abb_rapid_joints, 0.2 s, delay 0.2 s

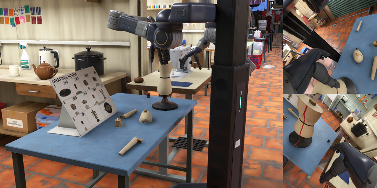R joints 106 49 -69 124 78 -93 -24, 330 -331 220, 0 1 -100, 86 50 0, 96, tips 15 -12 123, 21 106 124, 4 106 125, -13 106 122, -28 105 102. L joints 5 104 -95 80 -43 107 62, 324 6 297, -1 0 -100, 96 -29 -1, 96, tips 15 9 124, 21 -103 125, 4 -104 125, -13 -104 122, -28 -103 103. Torso joints 547. Base. Camera -770 1260 520, 68 -70 -24, -72 -70 -1
T_ROB_R: MoveAbsJ [106.2,48.6,-69.2,123.5,78.1,-92.8,-24.3], vmax, fine, tool0;
T_ROB_R: g_MoveTo 96.0;
T_ROB_R: Set_thumb [15.0,-12.0,123.0];
T_ROB_R: Set_index [21.2,105.9,124.1];
T_ROB_R: Set_middle [3.8,106.3,125.3];
T_ROB_R: Set_ring [-12.8,106.4,121.6];
T_ROB_R: Set_little [-28.1,104.8,102.0];
T_ROB_L: MoveAbsJ [4.6,104.0,-95.1,80.3,-42.8,106.8,61.9], vmax, fine, tool0;
T_ROB_L: g_MoveTo 96.0;
T_ROB_L: Set_thumb [14.7,9.5,123.5];
T_ROB_L: Set_index [20.7,-103.3,125.0];
T_ROB_L: Set_middle [4.2,-104.2,125.4];
T_ROB_L: Set_ring [-12.8,-104.2,122.0];
T_ROB_L: Set_little [-27.8,-103.0,103.0];
Set_torso [547.4];
Set_base [0.0,0.0,0.0];

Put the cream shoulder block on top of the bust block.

T_ROB_R: MoveAbsJ [106.2,48.5,-69.3,123.5,78.0,-92.8,-24.3], vmax, fine, tool0;
T_ROB_R: Set_thumb [15.0,-11.7,123.6];
T_ROB_R: Set_index [21.0,105.7,124.8];
T_ROB_R: Set_middle [3.8,106.4,125.3];
T_ROB_R: Set_ring [-12.8,106.5,121.5];
T_ROB_R: Set_little [-28.1,105.0,102.1];
T_ROB_L: MoveAbsJ [5.8,106.0,-101.6,92.6,-51.1,107.8,39.5], vmax, fine, tool0;
T_ROB_L: Set_thumb [14.8,9.6,123.5];
T_ROB_L: Set_index [20.6,-103.1,125.0];
T_ROB_L: Set_middle [4.1,-104.0,125.5];
T_ROB_L: Set_ring [-12.8,-104.1,122.1];
T_ROB_L: Set_little [-27.8,-103.3,103.2];
Set_base [0.1,0.1,0.0];
